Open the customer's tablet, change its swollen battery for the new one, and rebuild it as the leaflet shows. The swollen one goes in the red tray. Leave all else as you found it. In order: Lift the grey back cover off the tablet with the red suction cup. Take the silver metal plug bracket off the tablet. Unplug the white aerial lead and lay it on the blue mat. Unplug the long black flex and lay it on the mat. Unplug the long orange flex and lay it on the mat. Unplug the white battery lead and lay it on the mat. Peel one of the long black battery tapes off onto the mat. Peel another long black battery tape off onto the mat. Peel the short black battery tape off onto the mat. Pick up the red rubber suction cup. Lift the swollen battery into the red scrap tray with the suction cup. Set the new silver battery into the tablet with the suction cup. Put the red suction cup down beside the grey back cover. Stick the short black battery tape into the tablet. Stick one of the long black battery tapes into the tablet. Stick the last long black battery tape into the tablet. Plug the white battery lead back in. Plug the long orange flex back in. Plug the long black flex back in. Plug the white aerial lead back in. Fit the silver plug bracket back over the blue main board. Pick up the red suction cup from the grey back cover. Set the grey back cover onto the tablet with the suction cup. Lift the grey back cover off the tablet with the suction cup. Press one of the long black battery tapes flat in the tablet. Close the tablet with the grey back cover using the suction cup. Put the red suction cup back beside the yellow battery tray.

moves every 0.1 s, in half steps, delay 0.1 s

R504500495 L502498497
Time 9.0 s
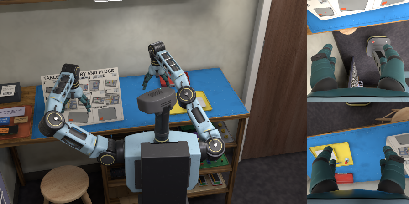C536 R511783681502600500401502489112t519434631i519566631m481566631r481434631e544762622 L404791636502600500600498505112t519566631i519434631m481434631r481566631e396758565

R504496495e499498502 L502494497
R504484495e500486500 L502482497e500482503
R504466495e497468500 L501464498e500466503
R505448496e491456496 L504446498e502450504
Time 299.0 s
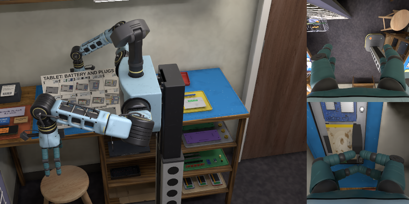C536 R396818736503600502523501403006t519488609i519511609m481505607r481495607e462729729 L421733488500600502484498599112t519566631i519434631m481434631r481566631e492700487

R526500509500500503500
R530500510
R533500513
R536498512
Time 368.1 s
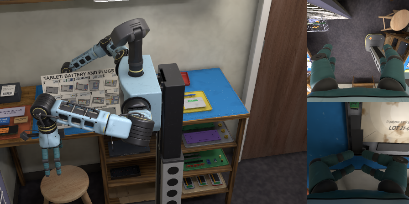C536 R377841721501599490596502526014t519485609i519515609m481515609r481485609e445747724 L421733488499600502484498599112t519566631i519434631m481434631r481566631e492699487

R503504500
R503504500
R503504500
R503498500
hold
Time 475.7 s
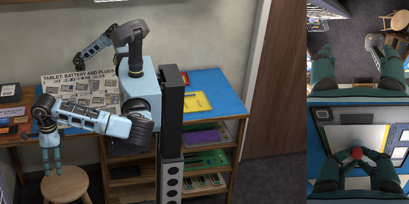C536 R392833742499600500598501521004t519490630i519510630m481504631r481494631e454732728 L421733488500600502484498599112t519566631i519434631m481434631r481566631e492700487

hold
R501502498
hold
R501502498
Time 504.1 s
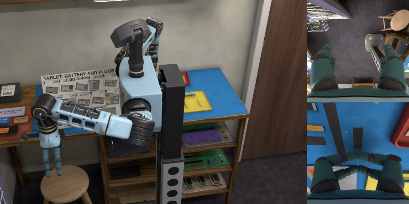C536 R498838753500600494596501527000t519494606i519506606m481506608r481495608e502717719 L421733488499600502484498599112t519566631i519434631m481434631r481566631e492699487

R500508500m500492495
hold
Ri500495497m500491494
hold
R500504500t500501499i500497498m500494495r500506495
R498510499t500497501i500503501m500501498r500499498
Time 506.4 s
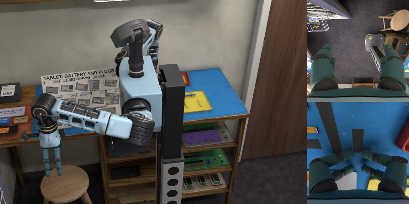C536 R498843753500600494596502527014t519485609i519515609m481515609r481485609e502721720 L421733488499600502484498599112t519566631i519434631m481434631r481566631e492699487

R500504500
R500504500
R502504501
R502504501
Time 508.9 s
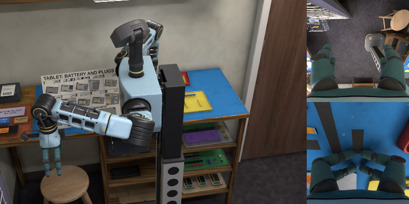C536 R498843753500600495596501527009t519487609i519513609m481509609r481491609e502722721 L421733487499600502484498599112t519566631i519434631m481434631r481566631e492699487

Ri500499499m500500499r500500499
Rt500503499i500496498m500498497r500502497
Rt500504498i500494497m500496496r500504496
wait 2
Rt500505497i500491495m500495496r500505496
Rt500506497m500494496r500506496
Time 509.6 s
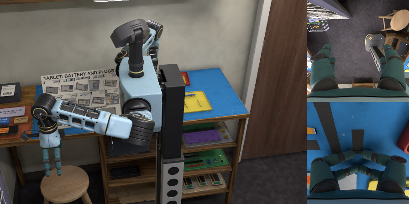C536 R498844753500600495596501527009t519487609i519513609m481506607r481494607e502722721 L421733487499600502484498599112t519566631i519434631m481434631r481566631e492699487

Rt500506496i500491494
hold
hold
R500504500
hold
R500502500
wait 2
R500500500
R501498498
R501496498
R501494498
R501492498
R500492500
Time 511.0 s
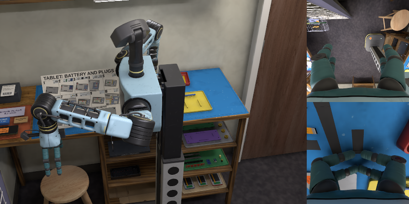C536 R498843753500600494596501527009t519488609i519513609m481506607r481494607e502721720 L421733488499600502484498599112t519566631i519434631m481434631r481566631e492699487

R503492500
R503490500
R503490500
R501490498
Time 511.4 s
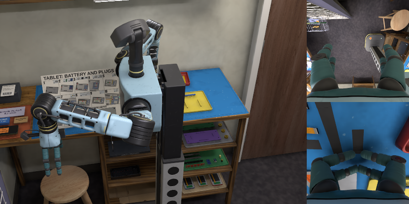C536 R498842753500600494596502527009t519488609i519513609m481506607r481494607e502721720 L421733488499600502484498599112t519566631i519434631m481434631r481566631e492699487

R501492498
R502492497
hold
hold
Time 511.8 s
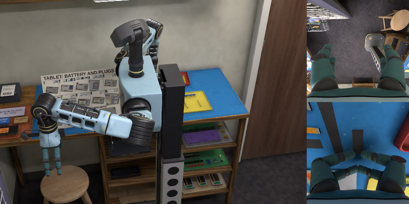C536 R498841753500600494596501527009t519488609i519513609m481506607r481494607e502720720 L421733488499600502484498599112t519566631i519434631m481434631r481566631e492699487

hold
Rt500505497i500490493
hold
hold
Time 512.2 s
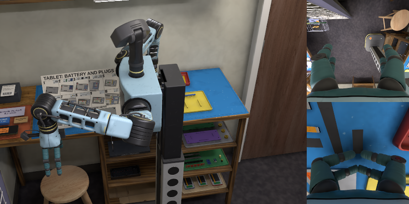C536 R498841753500600494596501527009t519488609i519513609m481506607r481494607e502720720 L421733488499600502484498599112t519566631i519434631m481434631r481566631e492699487

hold
hold
R498498499
hold
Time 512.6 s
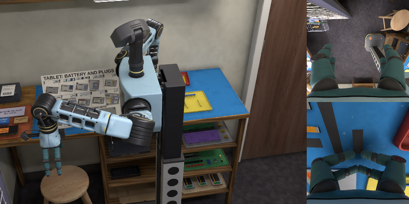C536 R498841753500600494596501527009t519488609i519513609m481506607r481494607e502720720 L422733488499600502484498599112t519566631i519434631m481434631r481566631e492699487

hold
hold
hold
R499490502
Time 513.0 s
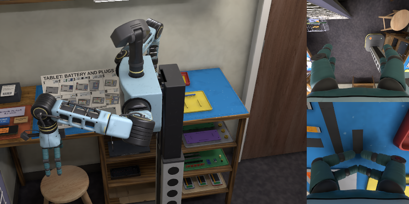C536 R498841753500600494596501527009t519488609i519513609m481506607r481494607e502719720 L421733488499600502484498599112t519566631i519434631m481434631r481566631e492699487

R498480503
R495472506
R492466507
R487466507
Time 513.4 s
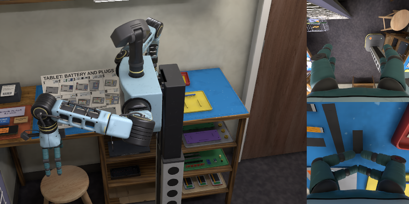C536 R498838754500600494596501527009t519488609i519513609m481506607r481494607e502717719 L421733488499600502484498599112t519566631i519434631m481434631r481566631e492699487

R482468507
R475472506
R469476504
R465478503
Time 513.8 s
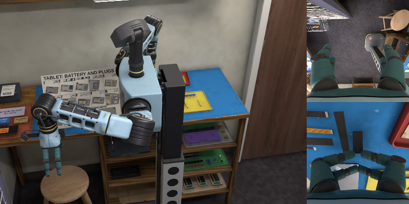C536 R494832755500600494596501527009t519488609i519513609m481506607r481494607e500713719 L421733488499600502484498599112t519566631i519434631m481434631r481566631e492699487

R463478502499502502500
R462480501
R461484498
R460490497
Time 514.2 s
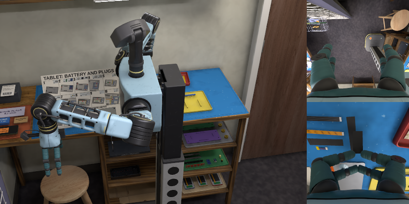C536 R488829755500600494597502526009t519488609i519513609m481506607r481494607e497710719 L421733488499600502484498599112t519566631i519434631m481434631r481566631e492699487

R456494494
R458496493
R458498493
R456498491
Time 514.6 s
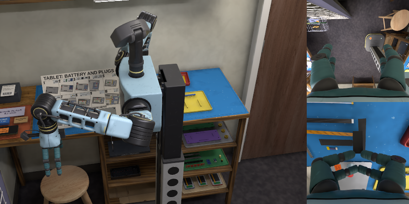C536 R481828755500600494597502526009t519488609i519513609m481506607r481494607e493708720 L421733488499600502484498599112t519566631i519434631m481434631r481566631e492699487

R456500491
R458500493
R456500491
R456500491t500505497i500490492
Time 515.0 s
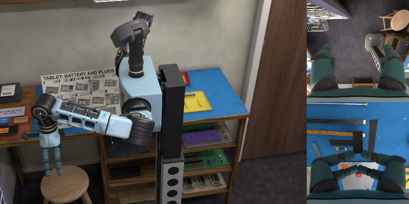C536 R473828753500600494597502526009t519488609i519513609m481506607r481494607e488707721 L421733488499600502484498599112t519566631i519434631m481434631r481566631e492699487

R458500493500502500500
R456498494
R456498494
R456498494
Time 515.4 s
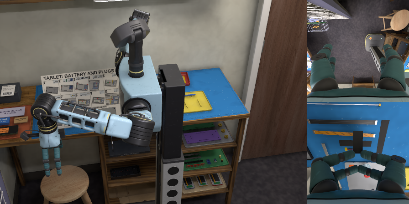C536 R466828752500600494597502525009t519487609i519513609m481506607r481494607e484707722 L421733488499600502484498599112t519566631i519434631m481434631r481566631e492699487

R458500493
R456500491
R456500491
R458498493
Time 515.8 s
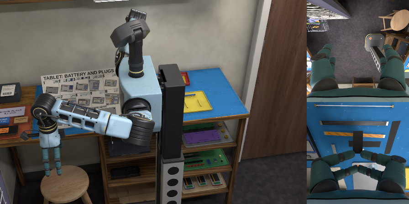C536 R458828751500600494597502525009t519487609i519512608m481506607r481494607e480707723 L421733488499600502484498599112t519566631i519434631m481434631r481566631e492699487

R458500493
R458500493
R458500493502502501500
R458498493
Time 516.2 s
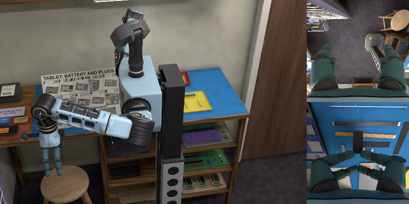C536 R451828750500600494597502525009t519487609i519512608m481506607r481494607e476707723 L421733488499600502484498599112t519566631i519434631m481434631r481566631e492699487

R458498493
R458500493
R459500494
R459500494
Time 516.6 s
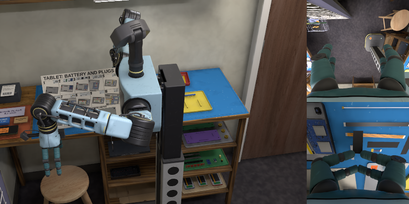C536 R445828749500600494597502524009t519487610i519512608m481506607r481494607e472707724 L421733488499600502484498599112t519566631i519434631m481434631r481566631e492699487

R459498494
R459498491t500506496i500491494
R458498493
R458498493
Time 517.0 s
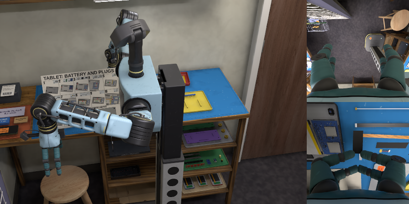C536 R438828748500600494597502524009t519487609i519512608m481506607r481494607e469708724 L421733488499600502484498599112t519566631i519434631m481434631r481566631e492699487

R458498493499502502500
R459500491
R457500490
R459498491
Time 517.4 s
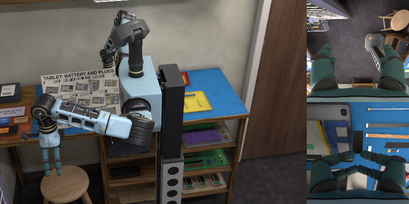C536 R431828747500600494597502523009t519487609i519512608m481506607r481494607e466710724 L421733488499600502484498599112t519566631i519434631m481434631r481566631e492699487

R459498491
R460498490
R460500490
R460500490
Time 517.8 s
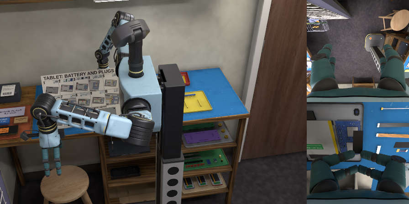C536 R423828746499600494597502523009t519487609i519512608m481506607r481494607e463711725 L421733488499600502484498599112t519566631i519434631m481434631r481566631e492699487

R460500490
R457500490
R457500490
R460500490t500507495i500492495
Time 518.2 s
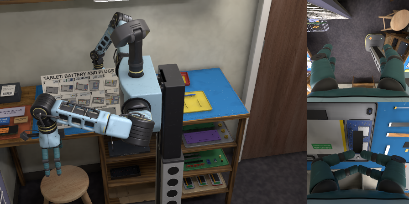C536 R416828744500600494597502523009t519487609i519512608m481506607r481494607e460714725 L421733488499600502484498599112t519566631i519434631m481434631r481566631e492699487

R460500490
R461500488
R459500488
R459498488
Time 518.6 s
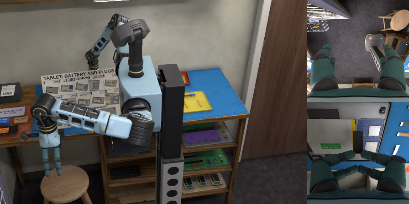C536 R409828743499600494597502523009t519488609i519513609m481506607r481494607e458717726 L421733488499600502484498599112t519566631i519434631m481434631r481566631e492699487

R459498488502502501500
R459498491
R460500490
R460500490i500490493
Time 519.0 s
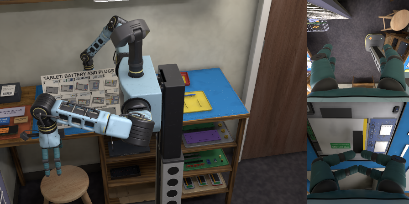C536 R401828741499600494597502522009t519488609i519513610m481506607r481494607e456720726 L421733488499600502484498599112t519566631i519434631m481434631r481566631e492699487

R459500488
R459498488
R459498488
R459498488
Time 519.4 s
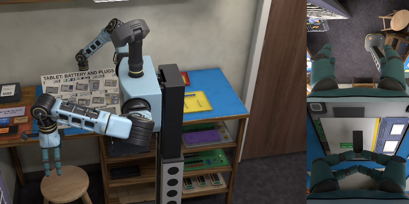C536 R395828739499600494597502522009t519488609i519513610m481506607r481494607e455726727 L421733488499600502484498599112t519566631i519434631m481434631r481566631e492700487

R460498490
R460500490
R460500490
R459500488
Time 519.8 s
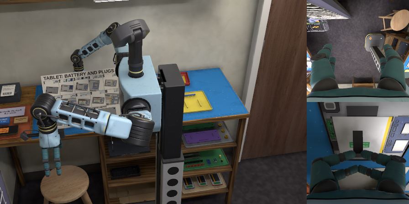C536 R388828738499600494597502523009t519488609i519513610m481506607r481494607e454733728 L421733488499600502484498599112t519566631i519434631m481434631r481566631e492700487

R457500490
R457500490
R460500490
R463498489t500505497i500490492
